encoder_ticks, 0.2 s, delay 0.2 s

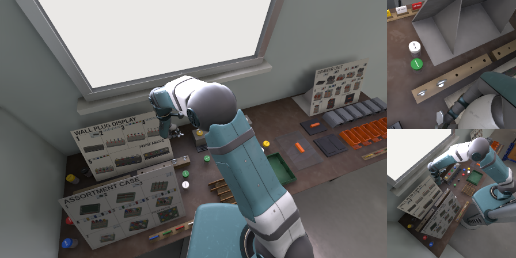R joints -47 48 83 55 -95, 447 365 213, 41 -44 -80, -67 44 -59, 0, tips 15 38 124, 16 56 126, 7 44 65. Torso joints 768. Base. Camera 11 189 910, 56 12 -82, 21 -98 0
1513,2595,2995,2675,968,0,15,38,124,16,56,126,7,44,65,768,0,0,2048

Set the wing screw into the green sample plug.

1579,2572,3027,2554,1214,0,16,46,122,17,49,124,7,44,65,768,0,0,2048
